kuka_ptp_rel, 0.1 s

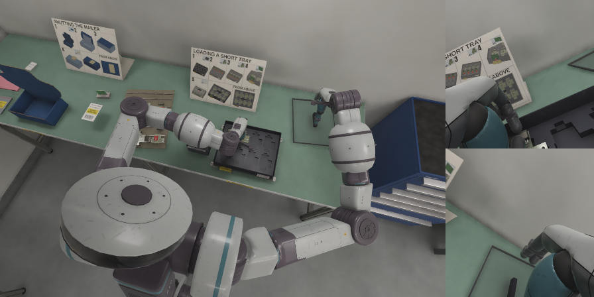R joints 81 63 -36 95 63 -78 21, 788 -484 238, 0 0 -100, 100 0 0, 119, tips 21 -14 152, 30 130 154, 6 130 155. L joints 104 18 -99 113 19 -87 108, 685 -157 62, 30 -14 -94, -95 -7 -30, 0, tips 24 -43 133, 27 -71 136, 9 -56 81. Torso joints 453. Base. Camera 103 -201 1112, 39 11 -91, 25 -97 -1

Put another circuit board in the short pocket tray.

L: PTP_REL {A1 -0.25, A2 -0.13, A3 -0.09, A4 -0.27, A5 -0.25, A6 0.10, A7 0.02}
